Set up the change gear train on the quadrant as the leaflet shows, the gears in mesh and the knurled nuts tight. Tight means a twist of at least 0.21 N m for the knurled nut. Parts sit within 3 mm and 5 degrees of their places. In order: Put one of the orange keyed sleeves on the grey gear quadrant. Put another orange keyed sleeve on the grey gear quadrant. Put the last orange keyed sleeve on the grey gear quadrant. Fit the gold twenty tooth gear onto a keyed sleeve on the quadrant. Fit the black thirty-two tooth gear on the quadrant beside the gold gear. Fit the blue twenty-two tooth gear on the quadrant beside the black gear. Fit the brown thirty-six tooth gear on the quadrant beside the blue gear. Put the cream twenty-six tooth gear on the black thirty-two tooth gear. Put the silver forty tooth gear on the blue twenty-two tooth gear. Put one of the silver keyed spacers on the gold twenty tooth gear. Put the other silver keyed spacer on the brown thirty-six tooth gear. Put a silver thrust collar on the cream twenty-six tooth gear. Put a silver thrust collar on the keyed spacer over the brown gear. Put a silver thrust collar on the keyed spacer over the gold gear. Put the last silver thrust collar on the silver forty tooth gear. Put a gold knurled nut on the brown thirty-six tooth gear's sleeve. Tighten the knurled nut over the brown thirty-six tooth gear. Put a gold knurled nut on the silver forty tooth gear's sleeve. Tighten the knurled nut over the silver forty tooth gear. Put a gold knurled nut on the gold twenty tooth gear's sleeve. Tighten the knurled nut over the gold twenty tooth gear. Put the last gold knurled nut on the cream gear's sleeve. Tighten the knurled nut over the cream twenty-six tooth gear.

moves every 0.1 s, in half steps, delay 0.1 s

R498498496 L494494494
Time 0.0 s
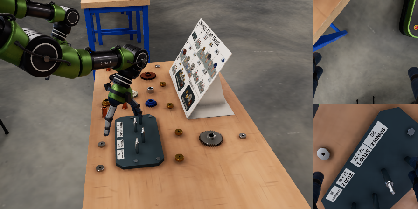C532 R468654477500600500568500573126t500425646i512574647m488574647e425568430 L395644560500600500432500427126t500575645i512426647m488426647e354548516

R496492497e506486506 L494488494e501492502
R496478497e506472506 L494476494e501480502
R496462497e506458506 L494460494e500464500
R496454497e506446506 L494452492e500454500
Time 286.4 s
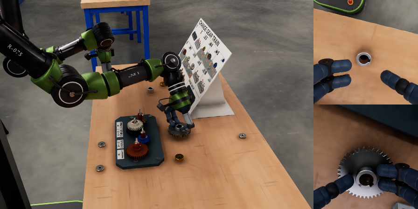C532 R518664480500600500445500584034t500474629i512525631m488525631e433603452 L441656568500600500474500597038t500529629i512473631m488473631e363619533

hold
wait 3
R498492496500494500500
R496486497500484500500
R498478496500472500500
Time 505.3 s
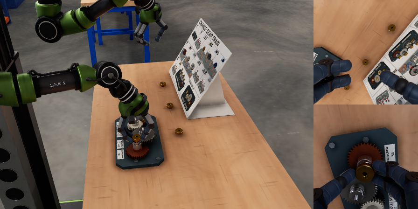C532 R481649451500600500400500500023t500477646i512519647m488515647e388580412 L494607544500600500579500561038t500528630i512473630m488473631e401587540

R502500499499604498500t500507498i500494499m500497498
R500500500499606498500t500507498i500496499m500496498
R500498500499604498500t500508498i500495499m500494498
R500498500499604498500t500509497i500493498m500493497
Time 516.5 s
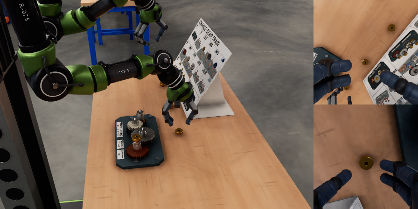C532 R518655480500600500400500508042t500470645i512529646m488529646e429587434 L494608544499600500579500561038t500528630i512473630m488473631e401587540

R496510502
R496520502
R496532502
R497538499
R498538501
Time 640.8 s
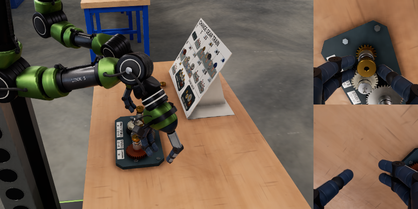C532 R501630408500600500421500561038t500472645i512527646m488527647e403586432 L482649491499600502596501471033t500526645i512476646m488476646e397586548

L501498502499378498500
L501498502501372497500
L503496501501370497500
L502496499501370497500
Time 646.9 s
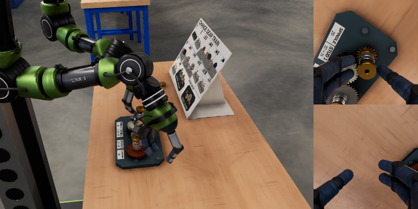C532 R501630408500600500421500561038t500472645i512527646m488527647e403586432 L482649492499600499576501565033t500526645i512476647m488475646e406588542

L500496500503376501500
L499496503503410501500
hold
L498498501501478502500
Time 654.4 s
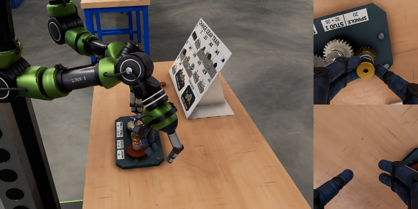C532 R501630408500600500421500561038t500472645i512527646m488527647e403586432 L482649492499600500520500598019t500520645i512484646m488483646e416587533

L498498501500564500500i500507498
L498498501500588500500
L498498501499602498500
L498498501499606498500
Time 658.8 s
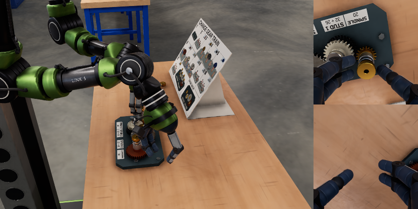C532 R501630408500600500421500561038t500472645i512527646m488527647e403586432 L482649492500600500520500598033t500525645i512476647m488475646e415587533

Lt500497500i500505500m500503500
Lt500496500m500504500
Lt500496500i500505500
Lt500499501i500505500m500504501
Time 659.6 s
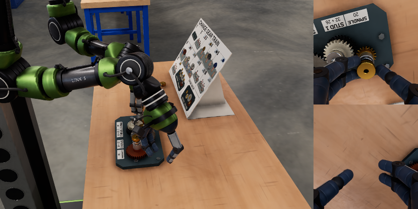C532 R501630408500600500421500561038t500472645i512527646m488527647e403586432 L482649492499600500520500598023t500524646i512484647m488482647e416587533

L496500502500506500500t500499500i500502499m500501500
L497500504500532500500t500494498i500505497m500503498
L497500504500564500500t500490497i500508497m500506497
L499498503499588498500
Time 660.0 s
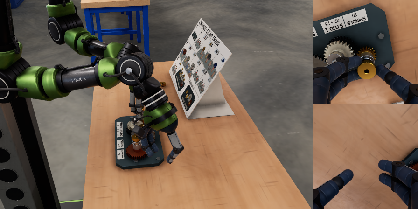C532 R501630408500600500421500561038t500472645i512527646m488527647e403586432 L482649492499600500528500596021t500523645i512485647m488484646e415587533

L498496501499602498500
L498496501499606498500
L500498500499608498500i500508497
L500498500499606498500
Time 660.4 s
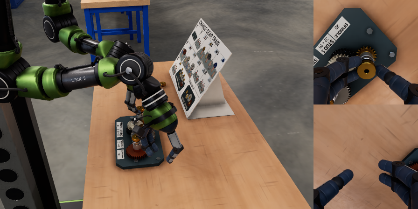C532 R501630408500600500421500561038t500472645i512527646m488527647e403586432 L482649492499600500574501568020t500522645i512486647m488484646e409588539

L500496500499606498500
L500496500499606498500
L500496500499608498500
L499498498498608496500
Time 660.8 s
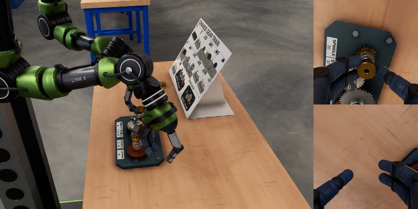C532 R501630408500600500421500561038t500472645i512527646m488527647e403586432 L482649492498600500599502516020t500522645i512486646m488484646e402587545

L499498498498602496500
L499498498498574496500
L499496498498542496500t500491497i500509497m500506498
Lt500490497i500510497m500508498
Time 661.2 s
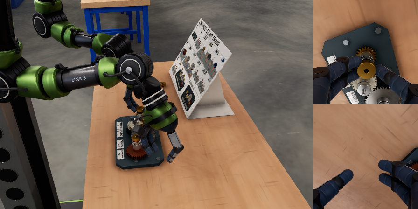C532 R501630408500600500421500561038t500472645i512527646m488527647e403586432 L483649492499600501594501466020t500522645i512486646m488485646e397586548

Lt500489496i500511496m500508497
Lm500509497
hold
L498498496500500500500t500492498i500509497m500507498
Lt500497499i500503499m500502499
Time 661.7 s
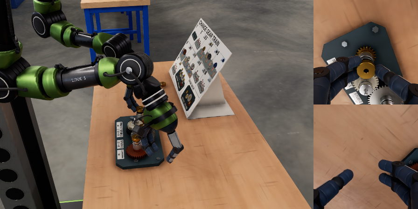C532 R501630408500600500421500561038t500472645i512527646m488527647e403586432 L483649492500600500592500462019t500521645i512485647m488484646e396586548

Lt500501500i500499500m500499500
Lt500502500i500498500m500498500
Lt500503500i500497500m500497500
Lt500504500i500497500m500496500
Lt500502500i500498499
Lt500499500i500498499
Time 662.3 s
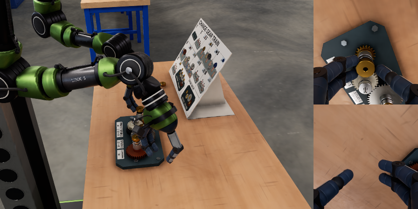C532 R501630408500600500421500561038t500472645i512527646m488527647e403586432 L483649491500600500592500461027t500524645i512481647m488481647e396586548

hold
Lt500499500i500497500m500497500
L496500502500494500500t500501500i500496500
L496500502500462500500
L496500502501424502500t500501501
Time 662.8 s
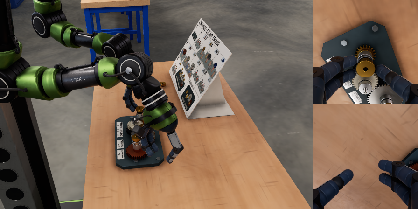C532 R501630408500600500421500561038t500472645i512527646m488527647e403586432 L483649491500600500593500462030t500524645i512477647m488477647e396586548

L498498501500392500500t500501501m500499500
L502498499502378499500
L502496499501372497500
L503496496501370497500
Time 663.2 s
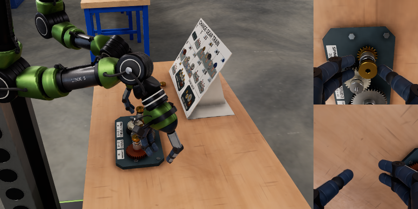C532 R501630408500600500421500561038t500472645i512527646m488527647e403586432 L482649492498600500600502509033t500526646i512475647m488476647e400587547

L501496497501370497500
L500496500502370499500
L500498500502370499500
L498498501503376501500
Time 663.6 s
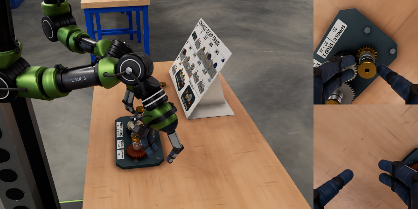C532 R501630408500600500421500561038t500472645i512527646m488527647e403586432 L482649492500600499570501571033t500526646i512475647m488476647e408588540

L498498501503410501500
L498498501503448501500
hold
hold
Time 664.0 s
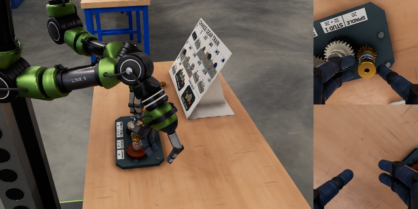C532 R501630408500600500421500561038t500472645i512527646m488527647e403586432 L482649492500600500523500597033t500526646i512475647m488476647e415587533

hold
hold
Lt500495500i500504500m500505500
Lt500494500i500505500
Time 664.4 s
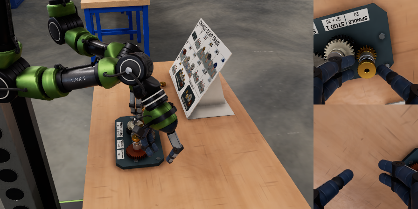C532 R501630408500600500421500561038t500472645i512527646m488527647e403586432 L482649492500600500520500598033t500526646i512475647m488476647e416587533

Lm500505500
Lt500500499i500505500m500505500
Li500505500m500505500
Li500505500m500505500
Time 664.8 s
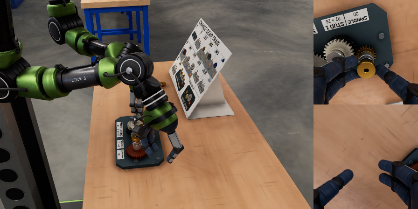C532 R501630408500600500421500561038t500472645i512527646m488527647e403586432 L482649492500600500520500598025t500523646i512481647m488482647e416587533

Li500505500m500505500
Li500505500m500501500
L498498501500506500500t500500501i500502500
L497498504500532500500t500495499i500503499m500504498
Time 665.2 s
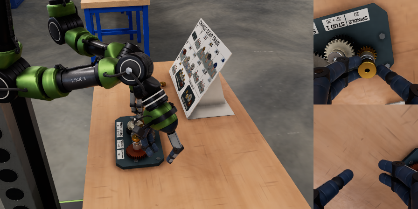C532 R501630408500600500421500561038t500472645i512527646m488527647e403586432 L482649492500600500520500598022t500524645i512485647m488485647e416587533

L497498504500564500500t500490497i500506497m500508497
L496498502500588500500
L498498501500602500500t500491497i500508497m500508497
L498498501499606498500m500508498
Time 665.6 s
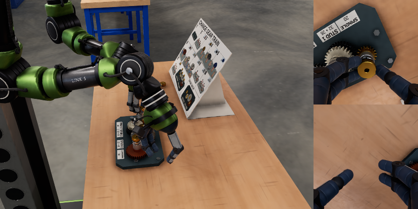C532 R501630408500600500421500561038t500472645i512527646m488527647e403586432 L482649492499600500551500586020t500522645i512485646m488486646e413588536

L498498501499608498500t500490497i500509497
L498498501499608498500t500492498i500508498m500507498
L498498501499606498500i500508497
L498498501499606498500
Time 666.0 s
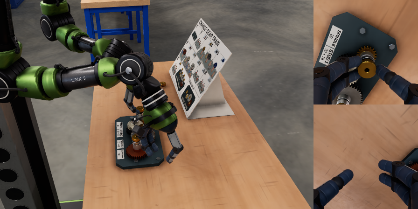C532 R501630408500600500421500561038t500472645i512527646m488527647e403586432 L482649492499600500590501543019t500522645i512485647m488486647e405588542

L498498501499606498500
L498500501499608498500
L501500502498602496500
L501498502498574496500t500490497
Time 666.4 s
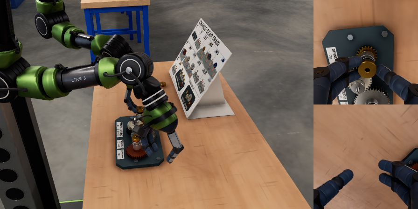C532 R501630408500600500421500561038t500472645i512527646m488527647e403586432 L482649492498600501599502486019t500523645i512486646m488487647e399587547

L500498500498542496500i500508497m500507497
Lt500489496i500509497m500508497
hold
Lt500488496i500511496m500510497
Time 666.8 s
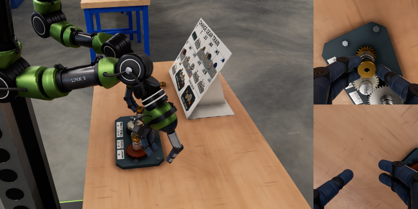C532 R501630408500600500421500561038t500472645i512527646m488527647e403586432 L482649492500600500593500462019t500522645i512485647m488486647e396586548

hold
Lt500491497i500509497m500508497
Lt500497499i500503499m500503499
Lt500501500i500499500m500499500
Lt500502500i500498500m500498500
Lt500503500i500497500m500497500
Lt500504500i500496500m500496500
Lt500504500i500492499m500490499
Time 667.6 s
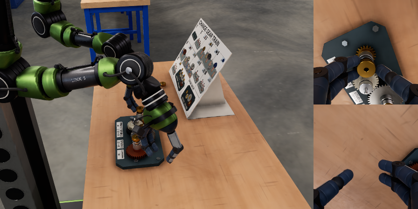C532 R501630408500600500421500561038t500472645i512527646m488527647e403586432 L483649492500600500592500462024t500524645i512483647m488484647e396586548

L498500501t500501500m500492499
Lt500499501m500495500
Li500498500
L498500501500494500500
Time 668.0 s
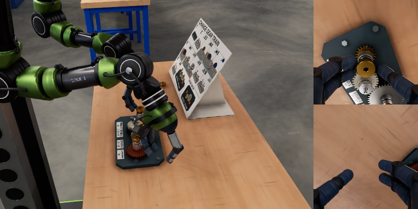C532 R501630408500600500421500561038t500472645i512527646m488527647e403586432 L483649491500600500593500462034t500527645i512476646m488476646e396586548

L496500502500462500500
L496500500500424500500
L497500499500394500500
L499498498502378499500
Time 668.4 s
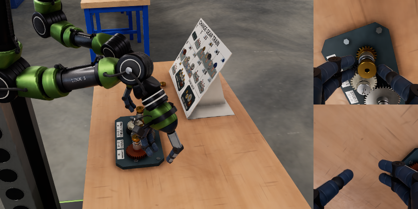C532 R501630408500600500421500561038t500472645i512527646m488527647e403586432 L482649492499600500597501477033t500526646i512475646m488475647e397586548

L501496497501372497500
L502496499501370497500t500500499
L502496499501370497500
L500498500502370499500
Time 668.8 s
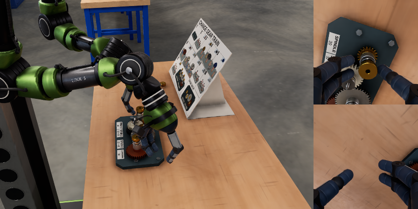C532 R501630408500600500421500561038t500472645i512527646m488527647e403586432 L482649492499600499590501543034t500526646i512475646m488475647e404587544

L499498498503370501500
L499498498503378501500
L500498500503410501500
L498498501
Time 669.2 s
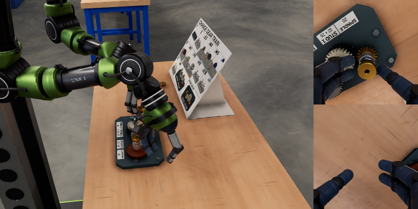C532 R501630408500600500421500561038t500472645i512527646m488527647e403586432 L482649492500600499541501591034t500526645i512475646m488475647e412588536

hold
hold
hold
hold
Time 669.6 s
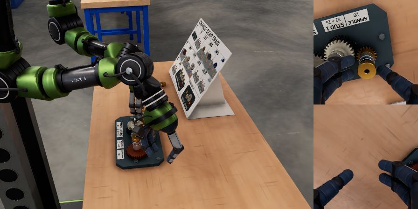C532 R501630408500600500421500561038t500472645i512527646m488527647e403586432 L482649492500600500520500598034t500526645i512475646m488475647e415587533

Lt500497501i500503501m500505500
Lt500496501i500504501m500506500
Lt500496500i500505500m500506500
Lt500499500i500506500m500506500
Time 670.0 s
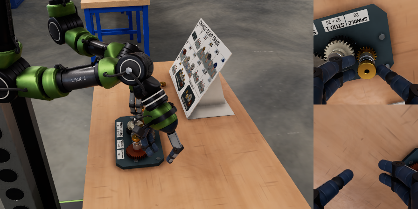C532 R501630408500600500421500561038t500472645i512527646m488527647e403586432 L482649492500600500520500598029t500524646i512477647m488479647e416587533

Li500506500m500506500
Li500505500m500506500
Li500506500m500501500
Li500506499
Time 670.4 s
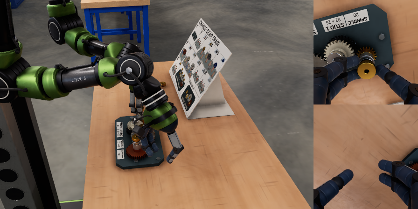C532 R501630408500600500421500561038t500472645i512527646m488527647e403586432 L482649492500600500520500598023t500523646i512483647m488484647e416587533

L498498501500504500500i500506500m500500499
L499500503500532500500t500498499i500501499m500503499
L499500503500564500500t500493498i500504498m500507498
L497500504500588500500t500488496i500508496m500510497
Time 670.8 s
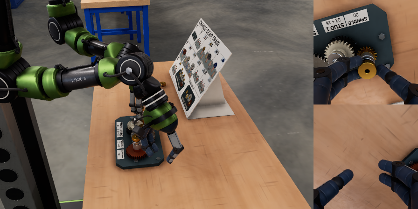C532 R501630408500600500421500561038t500472645i512527646m488527647e403586432 L482649492499600500524500597022t500524646i512486647m488484647e415587533

L498498501499600498500t500486495i500511496m500511496
L498498501499606498500
L498498501499608498500t500491497i500507497m500507497
L498498501499608498500
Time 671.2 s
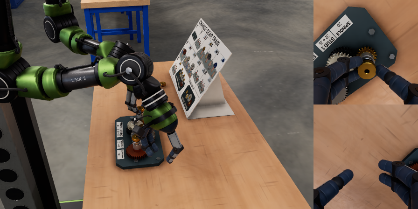C532 R501630408500600500421500561038t500472645i512527646m488527647e403586432 L482649492499600500568501573019t500522645i512487646m488486647e409588539

L498498501499608498500m500507498
L500498500499606498500i500507498
L500498500499606498500
L500498500499606498500t500490497
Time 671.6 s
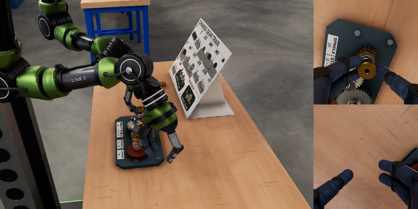C532 R501630408500600500421500561038t500472645i512527646m488527647e403586432 L482649492498600500597501523019t500522645i512487646m488486647e402587546

L499498498498602496500t500489497i500509497m500509497
L499498498498574496500t500487496i500510496m500510496
L499498498498544496500
hold
